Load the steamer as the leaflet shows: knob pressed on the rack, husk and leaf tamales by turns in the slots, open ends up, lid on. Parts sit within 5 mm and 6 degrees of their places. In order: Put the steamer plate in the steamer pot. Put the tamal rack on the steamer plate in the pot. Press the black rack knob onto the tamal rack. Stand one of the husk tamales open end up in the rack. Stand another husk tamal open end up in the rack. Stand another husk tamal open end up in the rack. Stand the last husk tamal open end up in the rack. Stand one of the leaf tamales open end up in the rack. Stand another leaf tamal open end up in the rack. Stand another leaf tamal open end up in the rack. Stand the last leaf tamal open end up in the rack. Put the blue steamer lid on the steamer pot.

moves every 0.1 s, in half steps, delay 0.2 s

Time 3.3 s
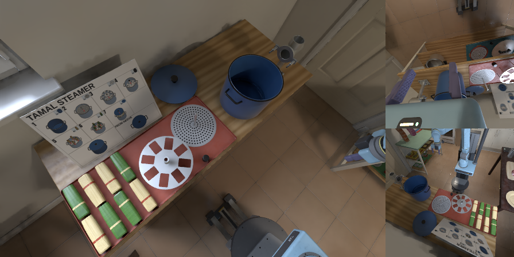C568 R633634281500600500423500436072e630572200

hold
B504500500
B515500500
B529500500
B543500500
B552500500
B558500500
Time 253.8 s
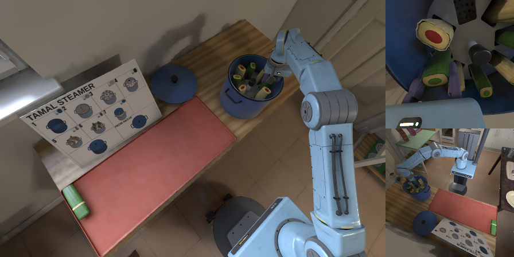C568 R595670377499599487402501519042e593598304

R502510501
R501510498
R501510498
R500510500
R500508500
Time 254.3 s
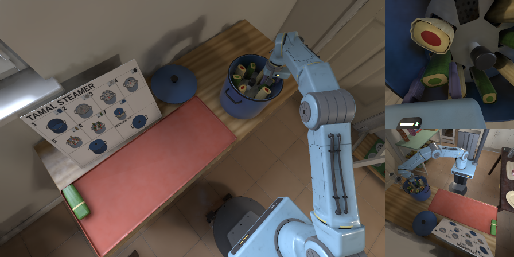C568 R595673376499599487402501519042e593599305

R500500500
hold
hold
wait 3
R500500500500500500515
R498500499499500502503
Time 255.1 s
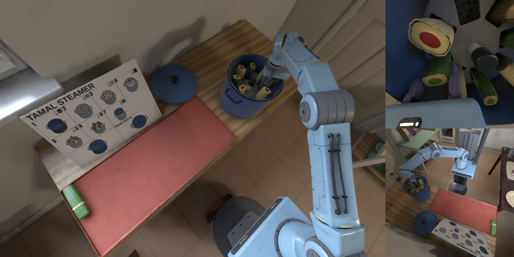C568 R595673376499599487402501519042e593600305

hold
hold
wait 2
R499494502
R499482502
R500466500
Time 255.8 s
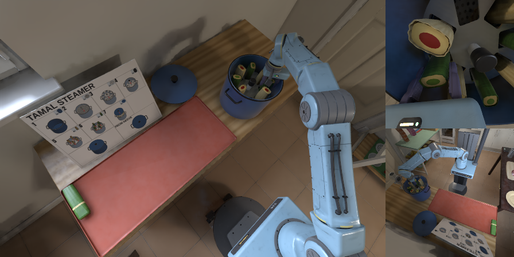C568 R595673376498599487402501519045e593600305

R500452500
R500448500
R500450500
R500460500
R500476500
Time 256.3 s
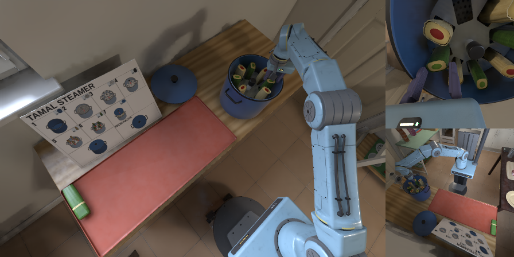C568 R595663377498599487402500519045e594596303

R500490500
hold
hold
hold
R488496490500492500503
R473492478500482500508
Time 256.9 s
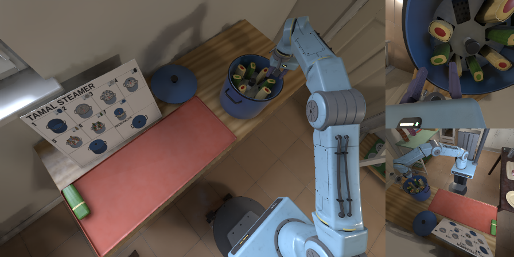C568 R595658376498599487402501519045e594595303

R455488460500470500500
R442486446500458500503
R434484440499452502500
R433484442499454502500
R433486442500454500500
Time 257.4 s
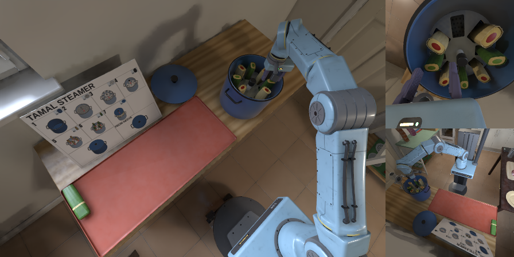C568 R584655367501599487400500493056e587582294

R430486439500452500500
R428488438500452500500
R433490442498454499500
R431492441499454498500
R429494441499454498500
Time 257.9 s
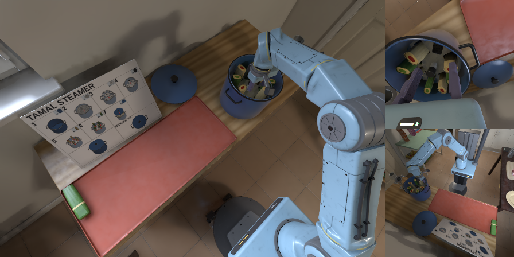C568 R568652352505599488411499455056e581573284

R431498443499454498500
R428502444498452499500
R430506445497452497500
R432508447497454495500
R430514445498454493500
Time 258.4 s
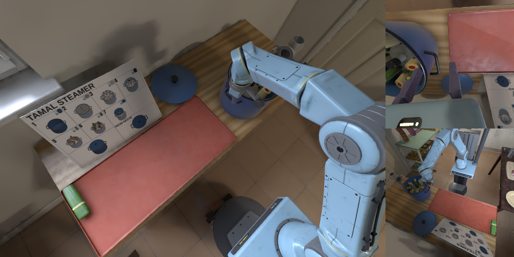C568 R549651336512599491439500421056e574566274

R432518447498454493500
R430522447496454493500
R430526447498454491500
R429530449501454490500
R431532451501454490500
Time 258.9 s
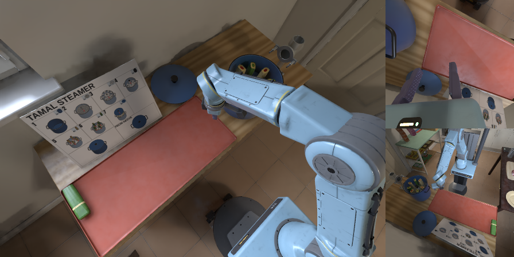C568 R531655322521598495479500402056e565567268

R428536453501454490500
R428536453503454488500
R428532453505456489500
R428528455507456490500
R425528456507454490500
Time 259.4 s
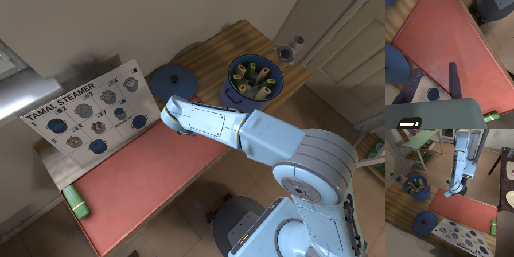C568 R511664308530595508523501403056e551572263

R423528457509454490500
R425526458508456492500
R423526457510456493500
R420528459512454493500
R418530460512454495500
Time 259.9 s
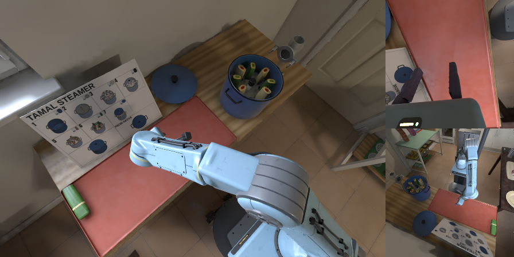C568 R491671296532591528561503421056e537580254

R420530461511454497500
R418530460511454497500
R418530460513454497500
R415530462513454499500
R414530459510454501500
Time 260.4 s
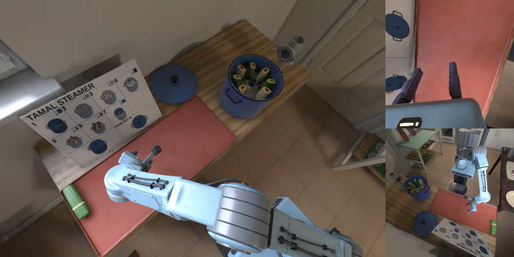C568 R467680284518584551591506458056e522592241

R412528459510454503500
R410526458510454503500
R412524459510454503500
R412524459509454505500
R409524456507452506500
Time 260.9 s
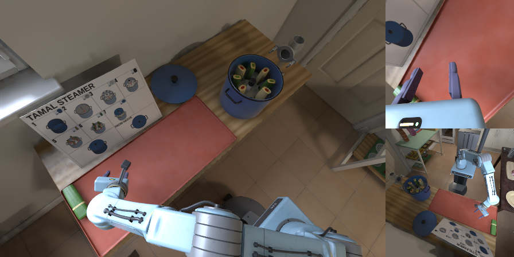C568 R446687274495579561600509497056e515602233

R410520458505454505500
R412518459503454505500
R411516456503452503500
R414514459503456503500
R432510468501464502500
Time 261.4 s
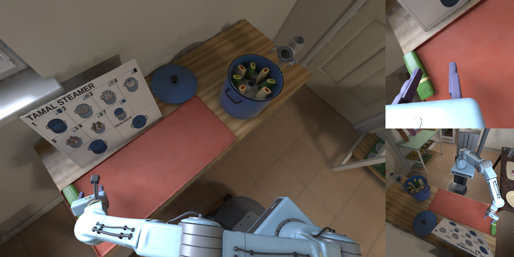C568 R421693262466575557591511540056e510615228

R455508481499476502500
R479502494499488502500
R494500500499496502500
hold
hold
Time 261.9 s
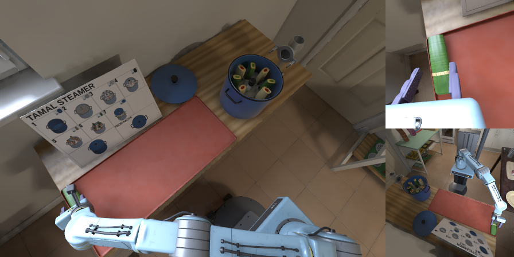C568 R406696255451574546577511563056e507628228

R498506499
R498514499
R496524499
R494530500500500500497
R492536498500500500497
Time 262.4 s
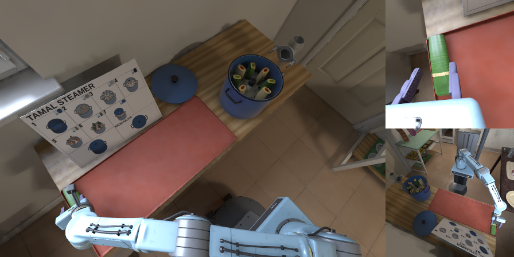C568 R406697255450574546576512564056e507629228

R493534496
R495526495
R495514496
hold
hold
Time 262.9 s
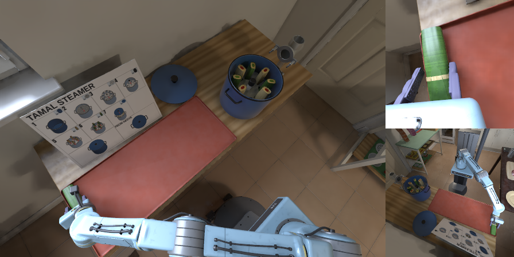C568 R404705254450574546576512564053e506639227

hold
R500500500
R500500500500500500460
R500500500500500500460
R500500500500500500460
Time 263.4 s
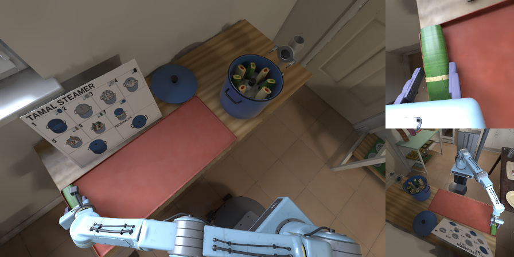C568 R404706254450573546576512564053e506641226

R500500500500500500460
R500500500500500500490
R500500500500500500490
R500500500500500500490
hold
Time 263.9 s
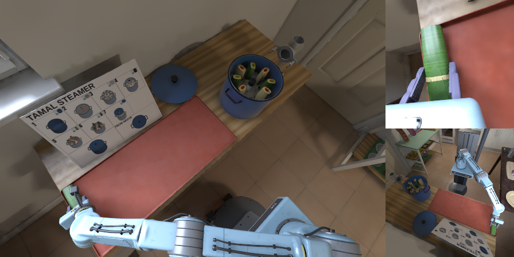C568 R404706254450573546576512564045e506641226

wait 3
R511478499
R523456498500502500500
R543444508500510500500
R563454520500520500500e517396507
R577468530500528500500
R583480536498536499500
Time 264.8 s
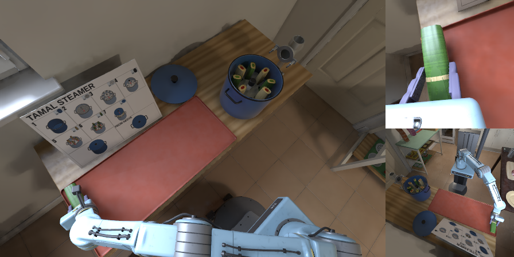C568 R411697255452573549579512560045e507626227

R587488539500540500500
R587492537501538498500
R587494537501540498500
R585494537500540500500
R585496537500540500500
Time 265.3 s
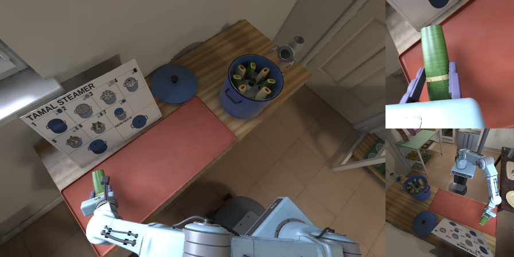C568 R433693264470574561594512531045e512606227

R583496536500540500500
R581500535501540498500
R580502533501540498500
R576500532500538500500
R576500534500538500500
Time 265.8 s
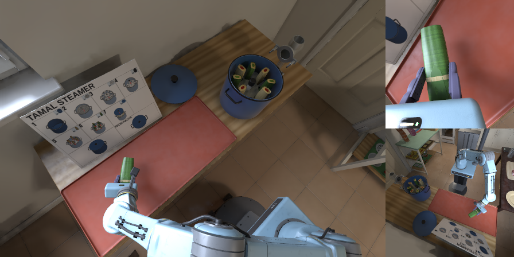C568 R458692275497574568599512492045e516597228

R574502533501538498500
R572500531501538498500
R569498530500538500500e511490528
R569498530500538500500e512492532
R567500529500540500500
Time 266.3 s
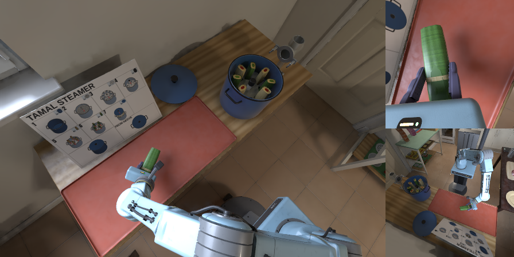C568 R476692283518574565591512461045e518594231

R563500528500538500500
R561498528500538500500
R557498526500538500500
R553500525501538498500
R552504523501538498500
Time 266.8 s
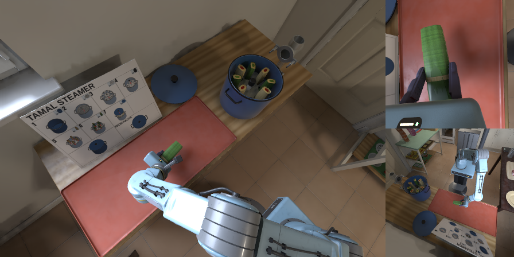C568 R493692290540574554571512431045e521593240

R550506522500538500500
R550508522500538500500
R545508523500538500500
R542508520500538500500
R540508520500538500500
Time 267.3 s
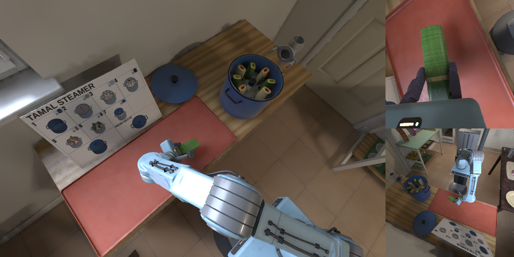C568 R507693297557574537542512410045e524595248

R538508519500538500500
R534508520500538500500
R530506519500538500500
R529506516500538500500
R527508516500538500500
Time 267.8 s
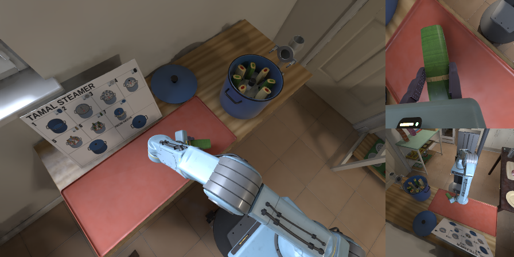C568 R518696302567574511504512401045e527599260

R523508515500538500500
R519508514501538498500
R517508513501538498500
R513506512500538500500
R511506512500538500500
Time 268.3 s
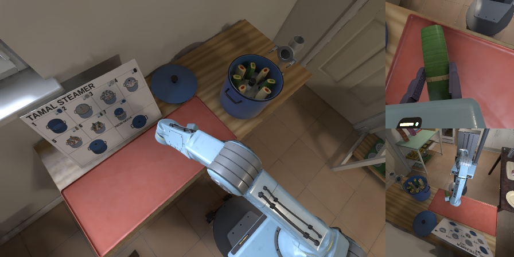C568 R523698306567573490472512405045e530604268

R509508511500538500500
R506508510500538500500
R504508509500538500500
R500508508500536500500
R498512506500534500500
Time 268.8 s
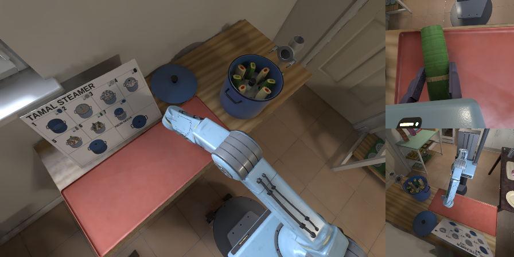C568 R525700309559573467440512421045e534609276

R499524504500524500500
R499530502500514500500
R500522500
hold
hold
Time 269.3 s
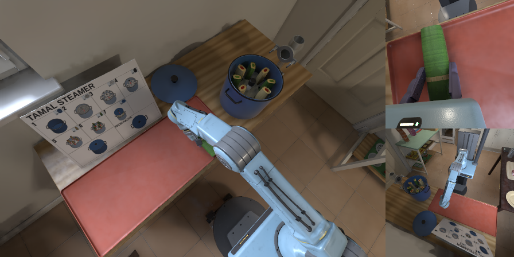C568 R525705310550573454424512436045e537616282

R500500500500500500515
R500500500500500500512
hold
hold
hold
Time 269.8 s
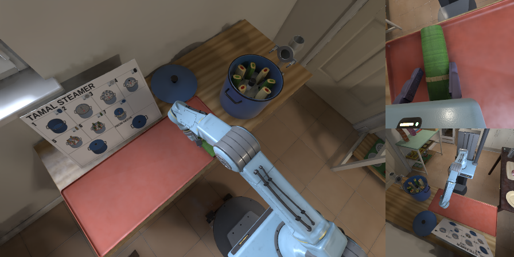C568 R525706310550573454424512436057e537616282

hold
R498498499503500503500
R497498497507500506500
R497498497513498512500
R499500498519496520500
R501500498522496525500
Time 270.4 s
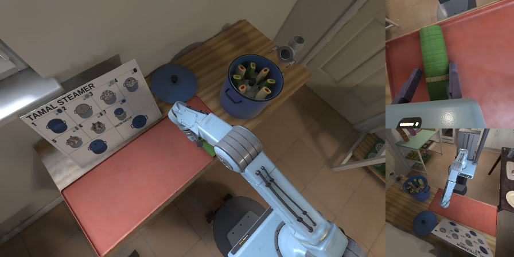C568 R525706310548577457424512436057e537614282

R501500496524498525500
R504500495523498527500
R504498495523496527500
R505500495523498527500
R506500493523498527500
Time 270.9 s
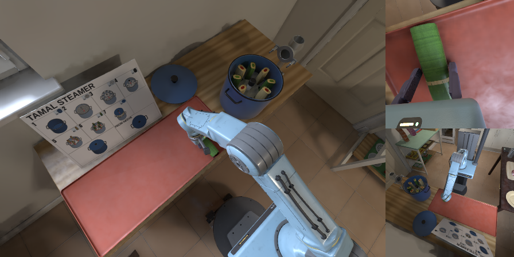C568 R525706309529593476424507436057e541598278

R507500491522498527500
R507500490523498527500
R509500490526500526500
R508500492524500525500
R507502491526500526500
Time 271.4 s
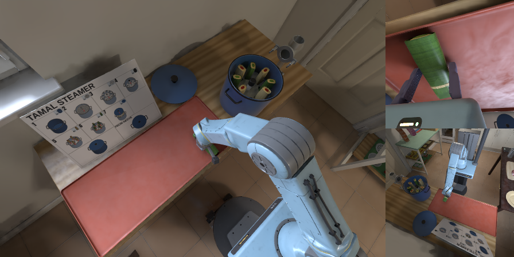C568 R527706306504600497424501436057e548585275

R509502490526500524500
R507500490527500522500
R508500492527500522500
R508500492529500523500
R507500491528498525500
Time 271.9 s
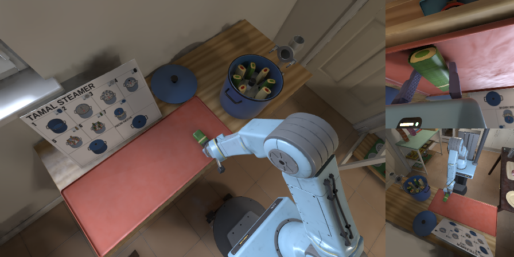C568 R529706304482596521423500436057e554579275

R504500495528498525500
R503500497526500524500
R501500496527500522500
R501500498529500523500
R500498500529500523500
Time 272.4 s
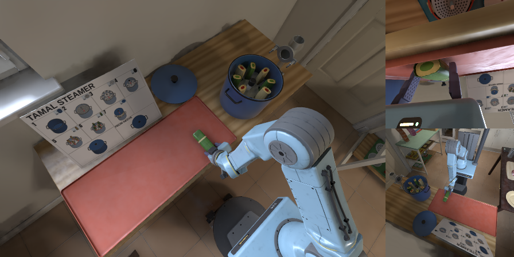C568 R531706302461580546424500435057e556584280

R500498500528500525500
R499498502526500524500
R499498502527500522500
R498498501528500525500
R498498501528500525500
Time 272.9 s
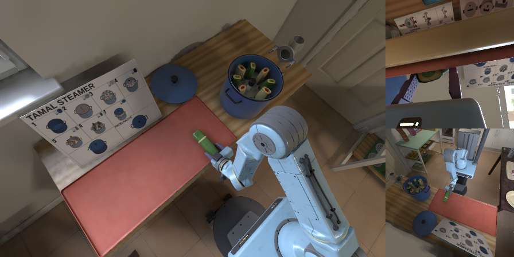C568 R531706302448559562424500435057e554595286

R499498504528500525500
R499498502528500525500
R501500504527500522500
R503500505525500522500
R505500505518500516500
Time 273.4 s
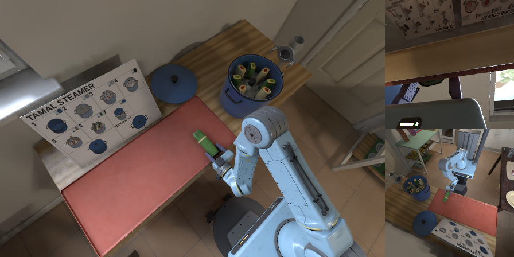C568 R531705302438529573424500435057e558614298

R503498505512500510500
R499498502507500506500
hold
hold
R500500500
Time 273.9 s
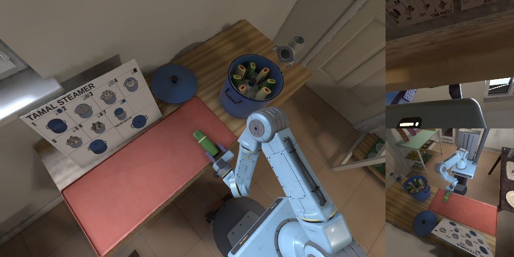C568 R532705303436513576424500435057e567628306

R500500500500500500460
R500500500500500500460
R500500500500500500460
R500500500500500500460
R500500500500500500490
R500500500500500500490
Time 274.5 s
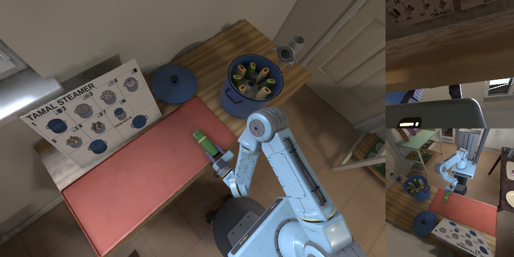C568 R532705303436513576424500435043e568628306

R500500500500500500490
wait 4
R499494502497500497500
R499488504490500491500
R496478505483500485500e441408450
R496472507478500481500
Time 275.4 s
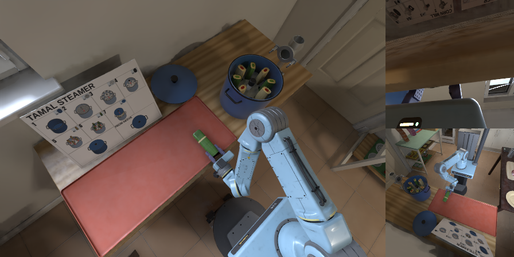C568 R532704303436514576424500436042e567627305

R494468507475500478500
R493468509475500478500
R491470510475500478500
R490472512475500478500
R490472512475500478500
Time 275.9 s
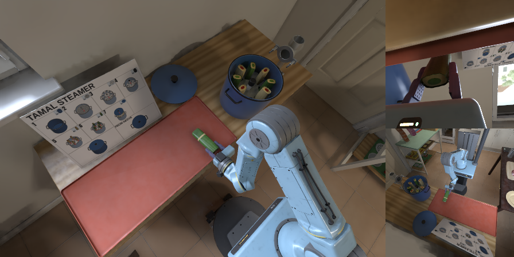C568 R530697305441542569424499435042e555593286

R490474514475500478500
R487474515475500478500
R487476515475502478500
R485476517475500476500
R484478518475500478500
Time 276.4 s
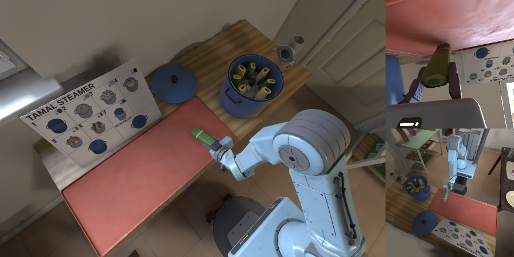C568 R527690309452568556424499435042e560573272

R484480520473500478500
R484480520473500478500
R484476520475500478500
R484468520477500479500
R486452519476500481500
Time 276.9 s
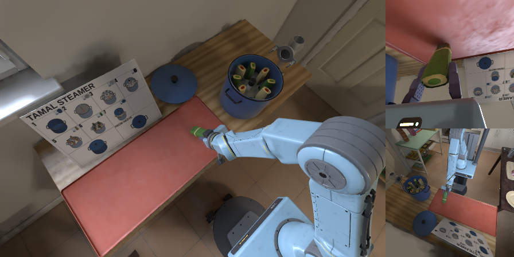C568 R523685314466586539424499435042e563567267

R489434518478502481500
R493420517480502484500
R494418515482500484500
R500418516480498482500
R503420518478498481500
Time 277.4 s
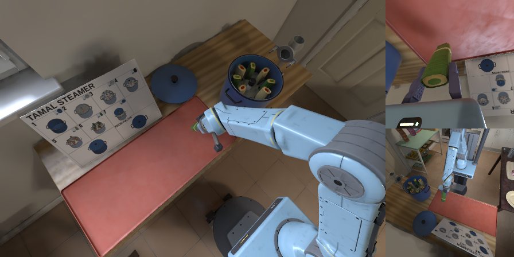C568 R519670319483597520423500436042e566564264

R512420518478496481500
R520422518476494481500
R529428514478492481500
R538434511483488485500
R552438506488484490500
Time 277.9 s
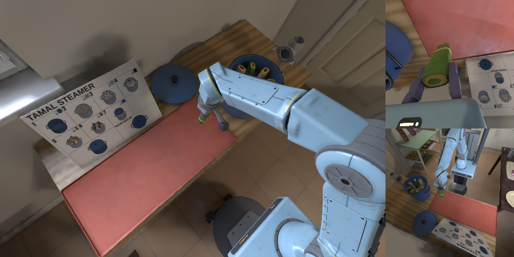C568 R522645324502600498426500433042e567564265

R563440503493482494500
R570448501497480497500
R573456500498478499500
R577462505500476500500
R578468512500474500500
